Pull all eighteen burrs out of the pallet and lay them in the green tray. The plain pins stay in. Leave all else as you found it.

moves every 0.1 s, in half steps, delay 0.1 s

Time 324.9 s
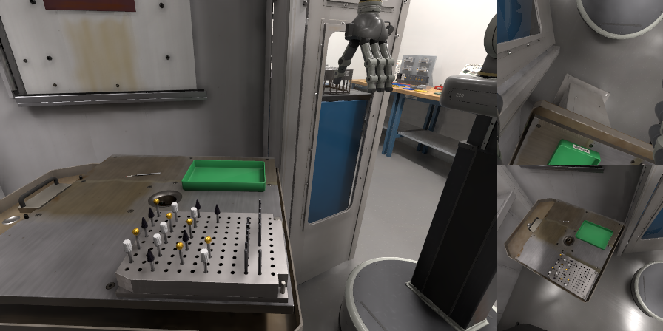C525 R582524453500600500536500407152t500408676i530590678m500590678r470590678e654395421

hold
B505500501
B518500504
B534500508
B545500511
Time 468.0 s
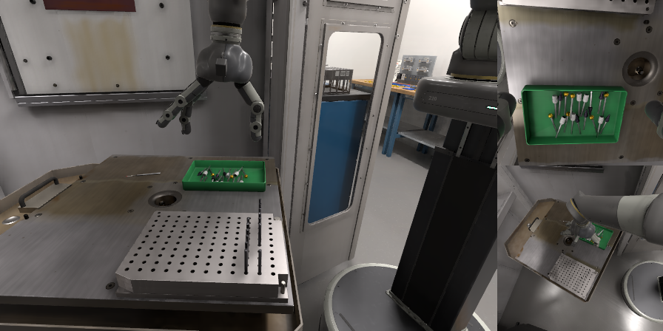C525 R485543390491600501400491503136t500420676i530624658m500580678r470625657e575427366

hold
hold
hold
hold
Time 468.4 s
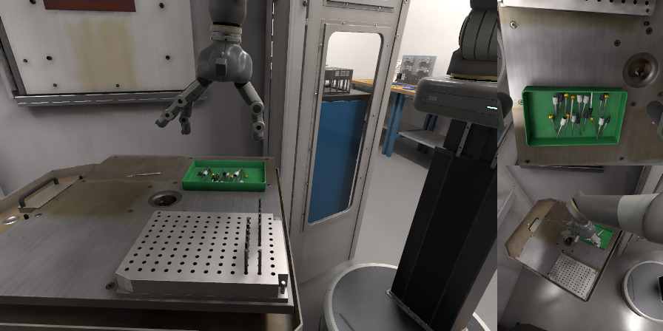C525 R485543389492600500400492503139t500417676i530624657m500580678r470625657e574427366

hold
hold
hold
hold
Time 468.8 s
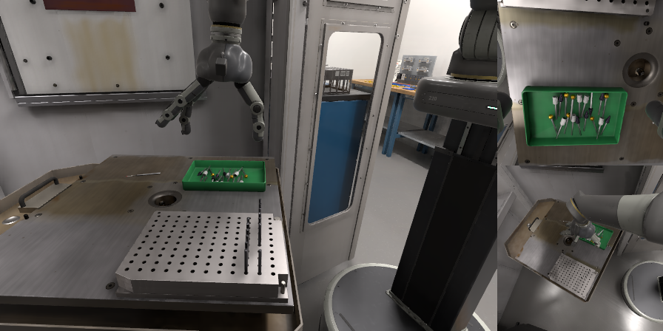C525 R485543389492600500400492503139t500417676i530624657m500580678r470625657e574427366

hold
hold
hold
hold
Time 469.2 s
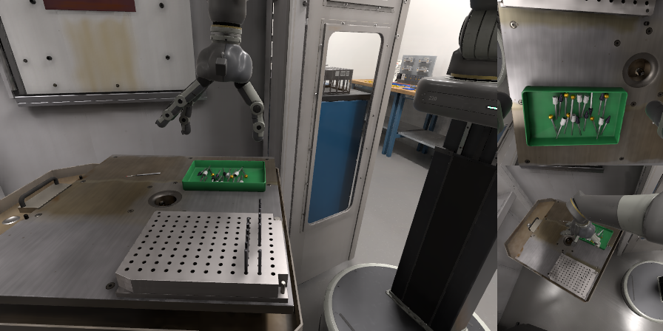C525 R485543389492600500400492503139t500417676i530624657m500580678r470625657e574427366

done
